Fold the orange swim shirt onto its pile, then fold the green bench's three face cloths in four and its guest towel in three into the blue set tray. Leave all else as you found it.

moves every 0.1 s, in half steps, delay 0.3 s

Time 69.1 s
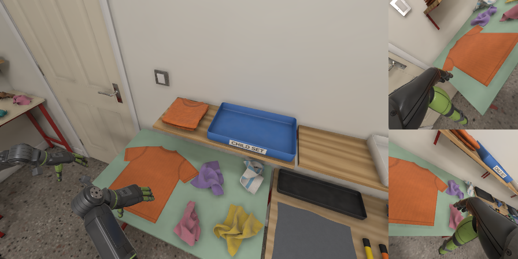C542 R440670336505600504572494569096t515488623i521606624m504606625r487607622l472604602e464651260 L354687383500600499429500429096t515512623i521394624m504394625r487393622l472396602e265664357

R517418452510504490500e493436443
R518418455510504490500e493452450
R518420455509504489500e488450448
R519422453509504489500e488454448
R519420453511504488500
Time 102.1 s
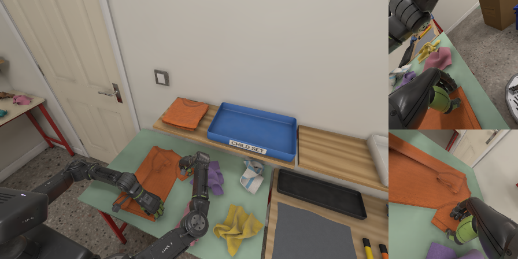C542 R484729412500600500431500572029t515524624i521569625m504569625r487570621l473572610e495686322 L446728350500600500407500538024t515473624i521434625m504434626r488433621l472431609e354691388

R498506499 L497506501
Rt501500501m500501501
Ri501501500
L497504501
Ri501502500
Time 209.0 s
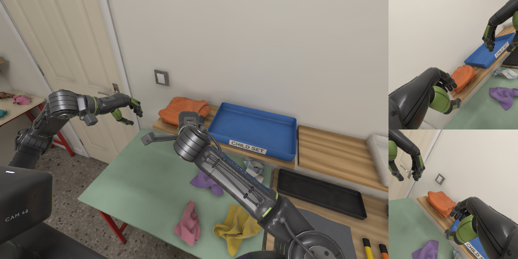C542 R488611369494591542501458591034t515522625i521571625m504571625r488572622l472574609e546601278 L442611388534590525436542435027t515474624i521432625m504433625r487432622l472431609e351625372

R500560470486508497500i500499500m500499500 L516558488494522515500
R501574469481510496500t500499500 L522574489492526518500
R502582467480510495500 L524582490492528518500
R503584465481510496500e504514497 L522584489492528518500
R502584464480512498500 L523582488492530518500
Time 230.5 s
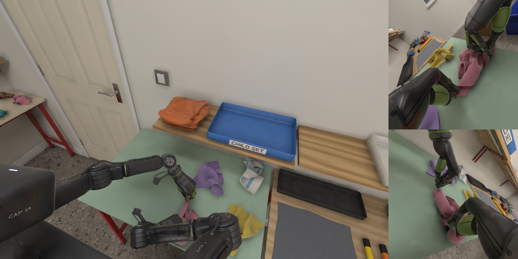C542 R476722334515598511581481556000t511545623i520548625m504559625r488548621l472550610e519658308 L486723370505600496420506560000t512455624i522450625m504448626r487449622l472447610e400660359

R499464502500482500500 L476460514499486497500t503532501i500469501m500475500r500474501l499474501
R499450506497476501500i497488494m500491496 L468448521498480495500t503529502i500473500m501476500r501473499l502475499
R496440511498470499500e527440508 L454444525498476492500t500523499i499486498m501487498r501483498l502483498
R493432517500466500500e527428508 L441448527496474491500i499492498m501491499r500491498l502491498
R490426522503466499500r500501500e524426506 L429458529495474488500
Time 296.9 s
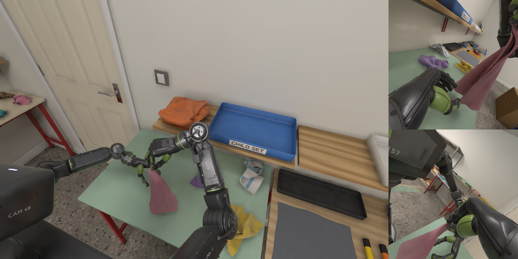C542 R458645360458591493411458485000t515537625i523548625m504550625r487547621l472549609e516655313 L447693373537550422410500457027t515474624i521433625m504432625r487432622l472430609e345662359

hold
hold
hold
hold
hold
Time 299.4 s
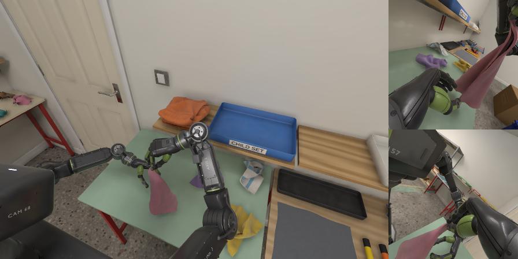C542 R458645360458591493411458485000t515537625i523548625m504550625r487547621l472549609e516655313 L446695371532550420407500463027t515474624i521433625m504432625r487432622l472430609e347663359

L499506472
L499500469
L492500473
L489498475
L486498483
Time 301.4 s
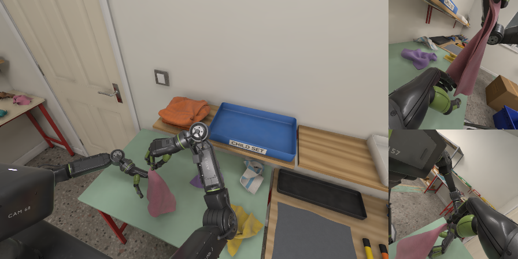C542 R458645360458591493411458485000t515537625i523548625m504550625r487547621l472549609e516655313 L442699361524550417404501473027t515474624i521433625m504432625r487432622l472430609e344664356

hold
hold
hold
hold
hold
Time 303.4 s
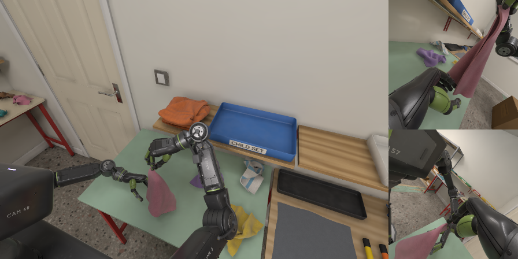C542 R458645360458591493411458485000t515537625i523548625m504550625r487547621l472549609e516654312 L441700359552539424418500443027t515474624i521433625m504432625r487432622l472430609e331666348

hold
L502498497498500499500
hold
hold
hold
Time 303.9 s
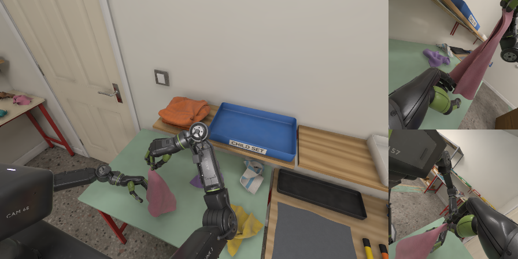C542 R458645360458591493411458485000t515537625i523548625m504550625r487547621l472549609e516654313 L441701358556537426421500439027t515474624i521433625m504432625r487432622l472430609e329667345

hold
hold
hold
hold
hold
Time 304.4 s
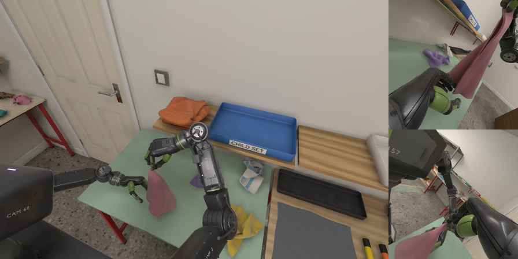C542 R458645360458591493411458485000t515537625i523548625m504550625r487547621l472549609e516654313 L441700358556537426421500439027t515474624i521433625m504432625r487432622l472430609e329667345

hold
hold
hold
hold
hold
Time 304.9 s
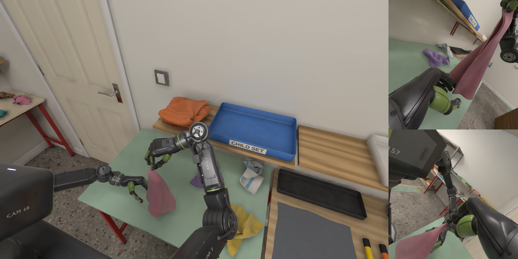C542 R458645360458591493411458485000t515537625i523548625m504550625r487547621l472549609e516654313 L441700358556537426421500439027t515474624i521433625m504432625r487432622l472430609e329667345

hold
hold
hold
hold
hold
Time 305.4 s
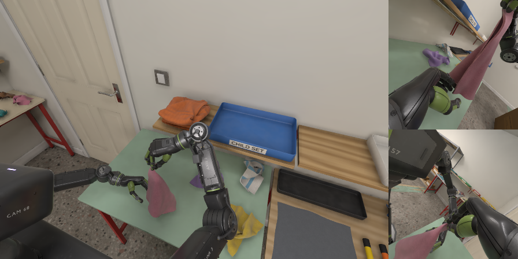C542 R458645360458591493411458485000t515537625i523548625m504550625r487547621l472549609e516654313 L441700358556537426421500439027t515474624i521433625m504432625r487432622l472430609e329667345

L500500500t500496500i500505500m500505500r500506500l500505500
L499502502
L503500504i500505500m500505500r500506500l500505500
L509498505t500497500i500505500m500505500r500506500l500505500
L509498505t500497500i500505500m500505500r500506500l500505500
L508498502i500505500m500505500r500506500l501505500
L504498500t500497501i500506500m500505500r500506500l501505500
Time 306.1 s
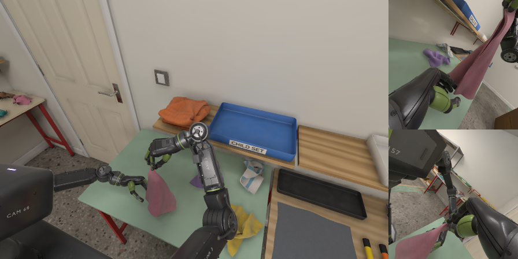C542 R458645360459591493411458485000t515537625i523548625m504550625r487547621l472549609e516654313 L441701359557537426421500439017t515470624i521438625m504438625r487438622l472435609e330667346

Lt500497501i500506500m500505500r500506500l500505500
Lt500496500i500506500m500505500r501506499l500505500
Lt500494500i500506499m500505500r501506499l500505500
Lt500494500i500506499m500505500l500505500
Lt500493500m500506500l500505500
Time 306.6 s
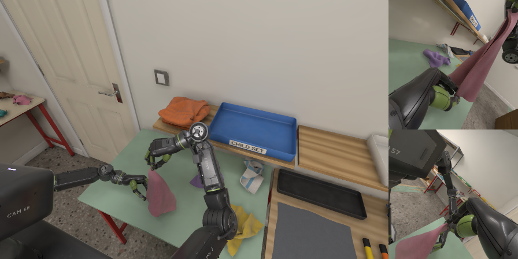C542 R458645360458591493411458485000t515537625i523548625m504550625r487547621l472549609e516654313 L442701360556537426421500439005t515466625i521447626m504446625r487448622l472444609e331667346

Lt500491499
Lt500490497i499505498m501503498
Lt501482494i499510496m501505497
Lt502475490i498514494m501506496
Lt502474490
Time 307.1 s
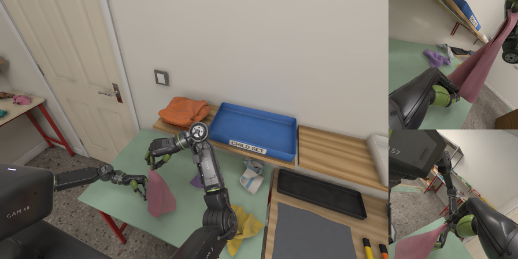C542 R458645360458591493411458485000t515537625i523548625m504550625r487547621l472549609e516654313 L442701360556537426421500439000t515463626i521450626m504452626r488453621l472451609e331667346

hold
hold
hold
hold
hold
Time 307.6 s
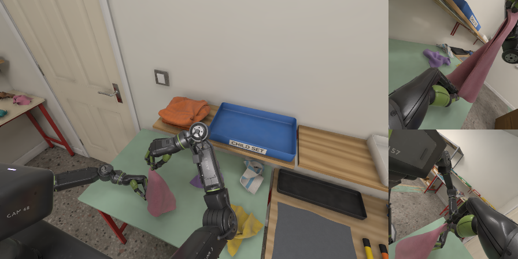C542 R458645360458591493411458485000t515537625i523548625m504550625r487547621l472549609e516654313 L442701360556537426421500439000t514462625i520451625m504454625r488453621l472451609e331667346

hold
hold
hold
hold
hold
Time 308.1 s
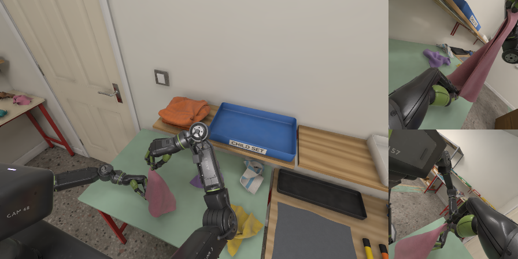C542 R458645360458591493411458485000t515537625i523548625m504550625r487547621l472549609e516654313 L442701360556537426421500439000t513459625i520453625m505454624r488453621l472451609e331667346

hold
hold
hold
R504500497500502500500 L496494500504500505500
R508502498500508500500 L487490502510498508500
R512506495502514501500 L481484505515496511500
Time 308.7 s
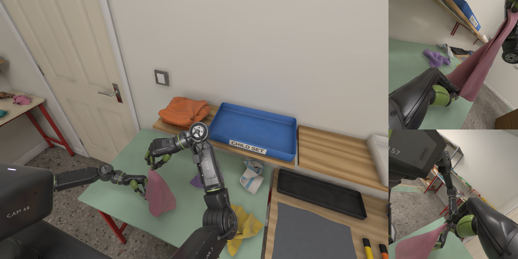C542 R458645360458591493411458485000t515537625i523548625m504550625r487547621l472549609e516654313 L442701360556537426421500439000t513459625i520452625m505454624r488453621l472451609e331667346

R516506495502516501500 L476480507517496514500
R518508496500518500500 L472476509521496516500
R517510498499522502500 L468474512523496520500e471438516
R516512495499522502500 L470470513523498520500e473438515
R515516494500520500500 L471466516520498518500
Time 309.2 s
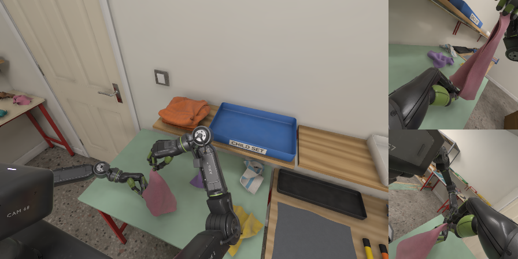C542 R461647360458591498410458494000t515537625i523548625m504550626r487547621l472549609e520657308 L437698362554551433422500437000t513459625i520452625m505454624r488453621l472451609e325658348

R513518493500520500500 L471466516518498517500
R511518492500520500500 L472464517518498517500
R511518492500520500500 L473464515518498517500
R511518492502518501500 L475464516518498517500
R511518492502518501500 L474464518518498517500
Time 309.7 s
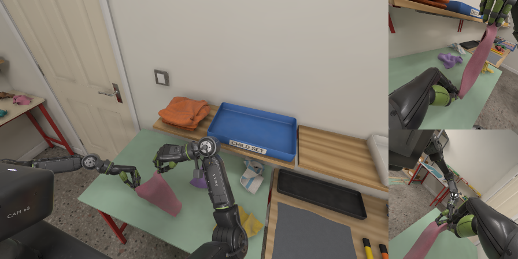C542 R464652360458591506410458512000t515537625i523548625m504550626r487547621l472549609e524663299 L429691367546571446424500435000t513459625i520452625m505454624r488453621l472451609e318644350

R511520492500520500500 L475462516519498515500
R506524494500522500500 L479458513518498517500
R500526496500522500500 L484454512518498517500
R498528495500522500500 L489452512518500517500
R498528495500524500500 L490454513518500517500
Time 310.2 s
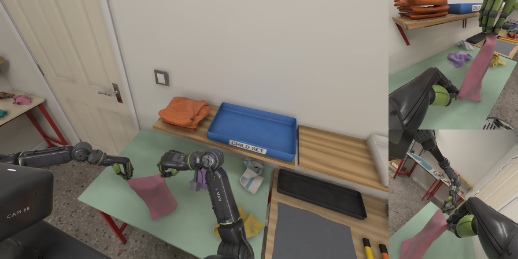C542 R467657359460591514414458528000t515537625i523548625m504550626r487547621l472549609e527668290 L421682373535585461426500433000t513459625i520452625m505454624r488453621l472451609e315636349

R497526496500522500500e494524469 L492458510516500516500
R497522496502518501500 L493462508515498515500
R497518496502514501500 L493470505512500511500
R497514496500512500500 L495478504510500508500
L497488501
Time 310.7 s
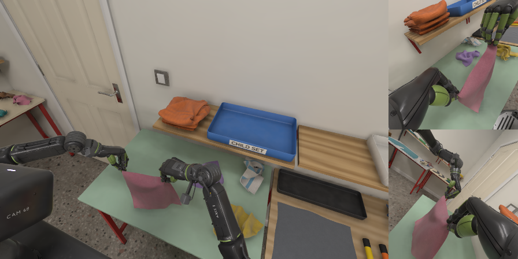C542 R466666358464590522422457546000t515537625i523548625m504551626r487547621l472549609e527673281 L418670378521595477427500432000t513459625i520453625m505454624r488453621l472451609e316632351

L499494497501500503500
hold
L501498498
hold
hold
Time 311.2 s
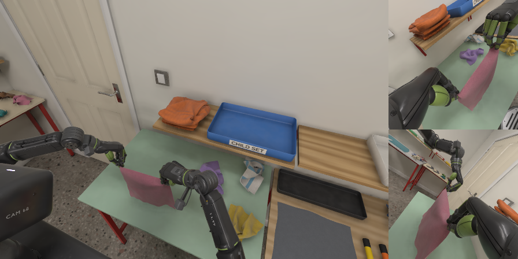C542 R466668358465590524425457551000t515537625i523548625m504551626r487547621l472549609e527675279 L417668379517597481427500432000t513459625i520453625m505454624r488453621l472451609e317631352

hold
hold
hold
hold
hold
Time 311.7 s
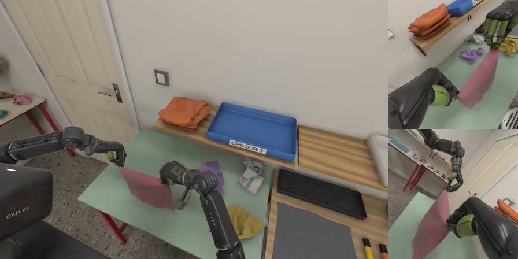C542 R466668358465590524425457550000t515537625i523548625m504551626r487547621l472549609e527675279 L417668379517597481427500432000t513459625i520453625m505454624r488453621l472451609e317631352

hold
hold
hold
hold
hold
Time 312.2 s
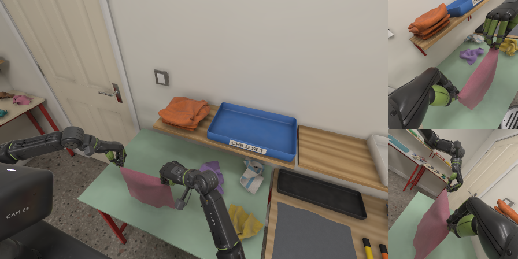C542 R466668358465590524425457550000t515537625i523548625m504551626r487547621l472549609e527675279 L417668379517597481427500432000t513459625i520452625m505454624r488453621l472451609e317631352

hold
hold
hold
hold
hold
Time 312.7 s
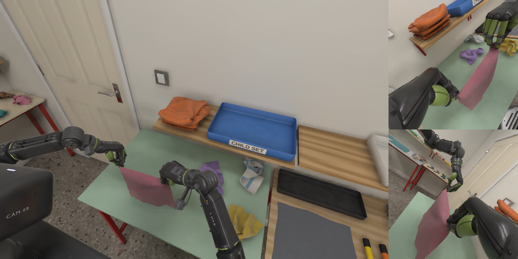C542 R466668358465590524425457550000t515537625i523548625m504551626r487547621l472549609e527675279 L417668379517597481427500432000t513459625i520452625m505454624r488453621l472451609e317631352

hold
hold
hold
hold
hold
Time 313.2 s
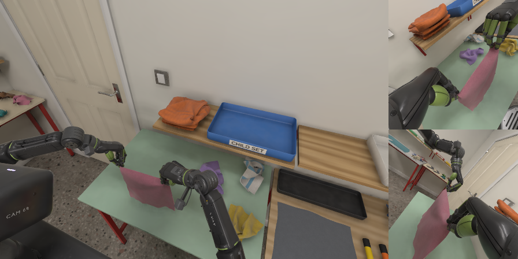C542 R466668358465590524425457550000t515537625i523548625m504551626r487547621l472549609e527675279 L417668379517597481427500432000t513459625i520452625m505454624r488453621l472451609e317631352

hold
hold
hold
hold
hold
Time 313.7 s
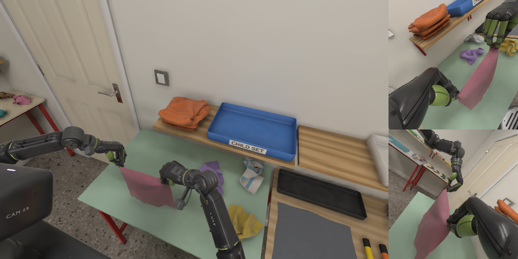C542 R466668358465590524425457550000t515537625i523548625m504551626r487547621l472549609e527675279 L417668379517597481427500432000t513459625i520452625m505454624r488453621l472451609e317631352

hold
hold
hold
hold
hold
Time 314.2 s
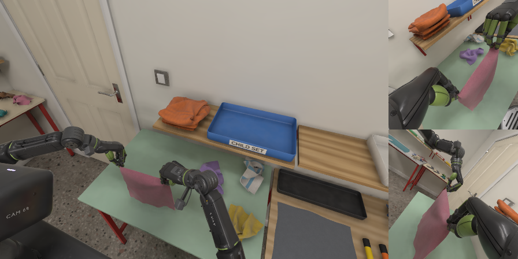C542 R466668358465590524425457550000t515537625i523548625m504551626r487547621l472549609e527675279 L417668379517597481427500432000t513459625i520452625m505454624r488453621l472451609e317631352

hold
hold
hold
hold
hold
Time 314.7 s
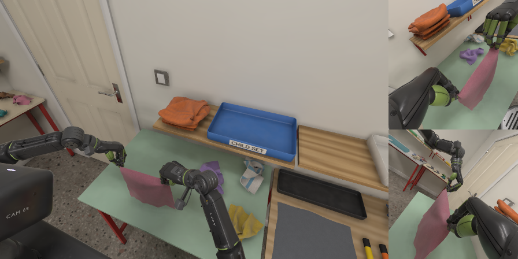C542 R466668358465590524425457550000t515537625i523548625m504551626r487547621l472549609e527675279 L417668379517597481427500432000t513459625i520452625m505454624r488453621l472451609e317631352

hold
R505504503 L504504505
R508512511 L507512513
R512520520 L508520523
R515526527498502499500 L509526528501500498500
R516532532 L511534534
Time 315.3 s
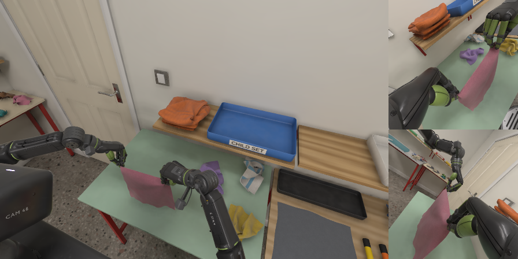C542 R467669360465590524425457550000t515537625i523548625m504551626r487547621l472549609e526675279 L417669380517597481427500432000t513459625i520452625m505454624r488453621l472451609e317632353

R515536534499504497500 L515536536
R515538536499506497500 L515538536e523512517
R515538536499506497500 L515538536
R516538537499504497500 L515538536
R516538537499504497500 L515538534
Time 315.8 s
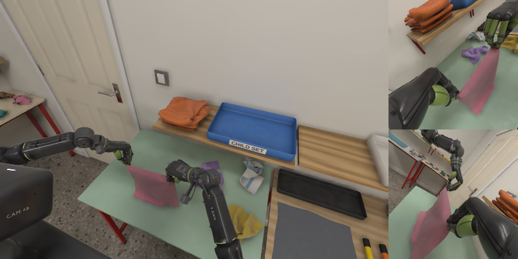C542 R471680370467591523426459554000t515537625i523548625m504551626r487547621l472549609e524676282 L421680391518597481427500432000t513459625i520452625m505454624r488453621l472451609e322636356

R515538536497506496500 L516538537
R515538536 L515538536
R515538536499504497500 L515540534501502503500
R515540534499504497500 L515540534500502504500
R514540533499504497500 L515538534500504504500
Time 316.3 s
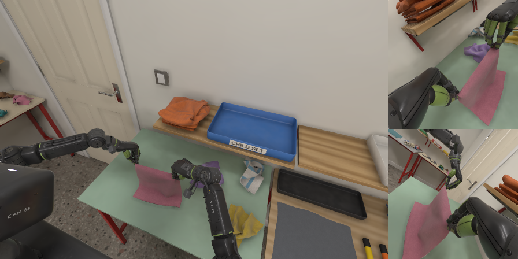C542 R475690379470593523427462557000t515537625i523548625m504551626r487547621l472549609e520677287 L425690400518597481426500432000t513459625i520452625m505454624r488453621l472451609e329641360

R515540534501506498500 L515538534500504504500
R515540534501506498500 L515540534500504504500
R515540534499504497500 L515540534500504504500
R513540535499504497500 L515540534502504505500
R514538533 L515540534501504507500
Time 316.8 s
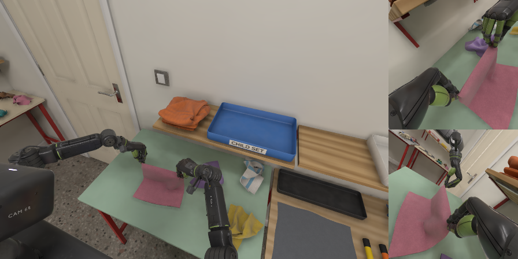C542 R479701389472593523429464560000t515537625i523548625m504551626r487547621l472549609e516677292 L429701410513597479424496435000t513459625i520452625m505454624r488453621l472451609e340646364

R513536530499504497500 L515536531499504506500
R512532527 L512530527500504504500
R510524519 L509522521
R507516513500502500500 L507516513501502503500
hold
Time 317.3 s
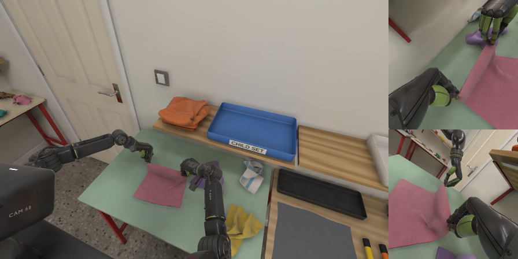C542 R483712398474594523430466562000t514537625i523548625m504551626r487547621l472549609e511675300 L433712419507597478422492438000t513459625i520452625m505454624r488453621l472451609e353650367

R501500498501502498500
R502498497 L499496497
hold
hold
hold
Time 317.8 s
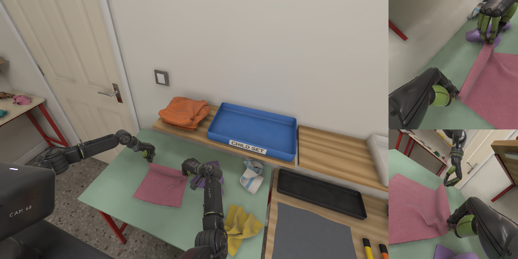C542 R484715400475594523430466563000t514537625i523548625m504551626r487547621l472549609e509674302 L434715421506597478421491439000t513459625i520452625m505454624r488453621l472451609e356651368

L500498500
hold
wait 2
R499494493 L498492492504500497500
R495490488502502497500 L494486483505498496500
R494488483505502496500 L487480474504496493500e461490492
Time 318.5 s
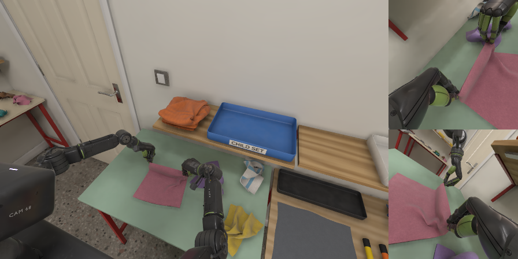C542 R484715400475594523430466563000t514537625i523548625m504551626r487547621l472549609e509674302 L434715421506597478421491439000t513459625i520452625m505454624r488453621l472451609e356651368

R490484476506502494500 L485476466506496490500
R491482472506504494500 L485474462509496489500
R489482471507504492500 L483474456509496489500
R488488468507504492500 L482480454509496489500
R485494464508504490500 L482490451508494486500
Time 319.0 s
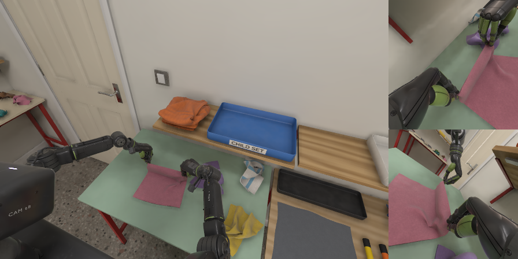C542 R482712397479594526430467563000t515537625i523548625m504551626r487547621l472549609e512677295 L431711416513598483423499437000t513459625i520452625m505454624r488453621l472451609e344649365

R487498461506504490500 L481498448508494486500
R487498461509504489500 L481502448510496487500
R486500460509504489500 L481504448510496487500
R486504460509504489500 L481506448509496489500
R486508463508504490500 L482514451509496489500
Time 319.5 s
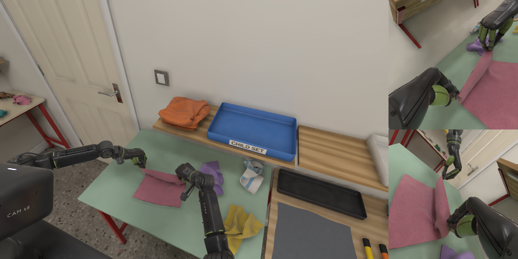C542 R479710388489594533430469564000t515537625i523549625m504551626r487547621l472549609e516681284 L427708404525596492427514433000t513459625i520453625m504453624r488453621l472451609e329650356

R488514464508506490500 L484522455509496489500
R488516464509504489500 L484526455509496489500
R486516463509504489500 L484526455509496489500
R488518464508504490500 L485530457510496490500
R489520466508504490500 L487532461510496490500
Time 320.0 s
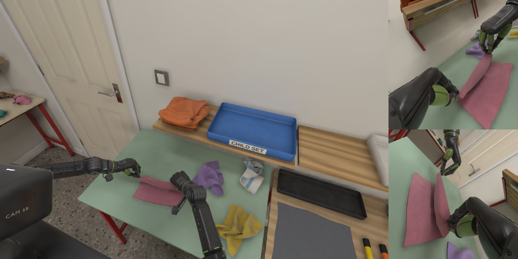C542 R475713379500591540429471565000t515537625i523549625m504552626r487547621l472549609e515686273 L422711391536593501432527432000t512458624i520452625m504453625r488453621l472451609e319655345

R491522472508504490500 L490532465509496491500
R493522476507502492500 L489530471508498493500
R496518479503502495500 L492526477507498495500
R497512485502502497500 L495518484505498496500
R498506492 L496510491
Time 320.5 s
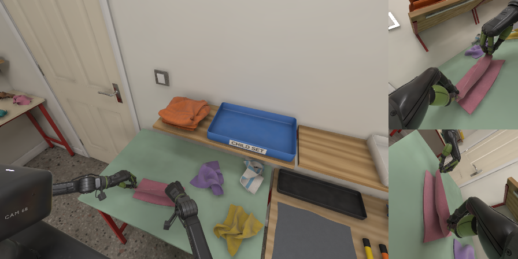C542 R472719371510588547429473565000t515537625i523549625m504552626r487547621l472549609e511691263 L419720381545589510437539433000t512458624i520452625m504452625r488453621l472451609e315666330

hold
R501498498
hold
R502496501 L502496501
R506492510 L505490512499502502500
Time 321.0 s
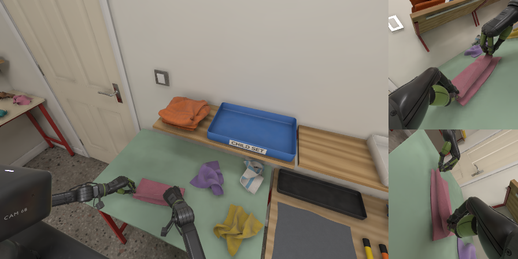C542 R471721368512587548429474565000t514537625i523549625m504552626r487547621l472549609e509692261 L418723379547587513439543433000t512458624i520452625m504452625r488453621l472451609e315669325

R511488522499500502500 L509482525495502504500
R515482534498498503500 L515472543494502506500
R520476543497498505500 L521466553492504507500
R520474546497498505500e517480551 L521464557491504509500
R520476546497498505500e517478551 L521462557492504510500
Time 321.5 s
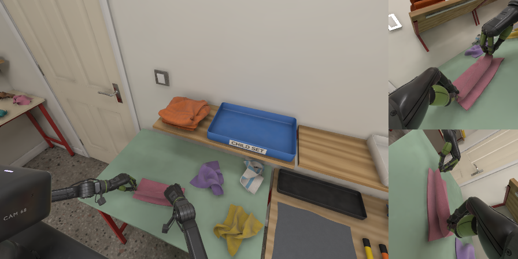C542 R473718374510588547429473565000t514537625i523549625m504552626r487547621l472549609e510691265 L420720386544589509437539433000t512458624i520452625m504452625r488453621l472451609e317665333

R521480548496498507500e512478552 L521468557492502510500
R523484554495498509500e506476558 L520474559492502510500e539446570
R524488559493496508500 L521480560492504510500e545446567
R522492558493496508500 L523482561492504510500
R521494548494498506500 L520486550493504508500
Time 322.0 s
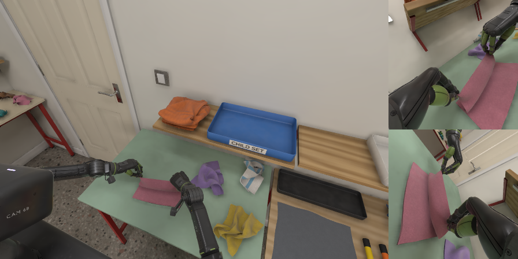C542 R479714388503590543429472565000t514537625i523549625m504552626r487547621l472549609e514685279 L426713402537593501432528432000t512458624i520452625m504452625r488453621l472451609e325652353

R515494536497498505500 L515488536496502507500
R509494517498500503500 L507492516
L503494502
hold
hold
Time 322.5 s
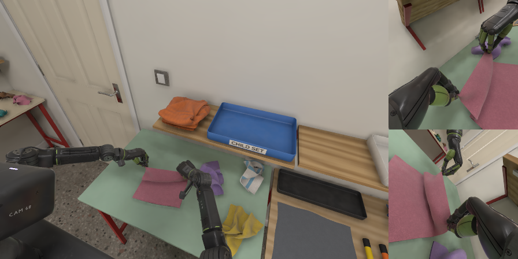C542 R482713398498592539429471564000t514537625i523549625m504552626r487547621l472549609e513679291 L430711412531595496429521433000t512458624i520452625m504452625r488453621l472451609e335643363

R501500498
hold
R500500496 L498500495
R499500490501500498500 L494502485501500498500
R495504484504500497500 L491506475502498497500
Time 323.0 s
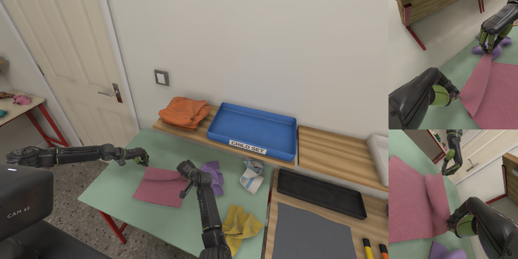C542 R482713398498592539429471564000t514537625i523549625m504552626r487547621l472549609e513679291 L430711412531595497429521433000t512458624i520452625m504452625r488453621l472451609e335643363

R494506478505502496500 L489508466505498496500
R492508473503502495500 L487512461506498494500
R491508472503502495500 L486514455506498494500
R490512469505502496500 L483516452504498493500
R490512469505502496500 L482516454504498493500
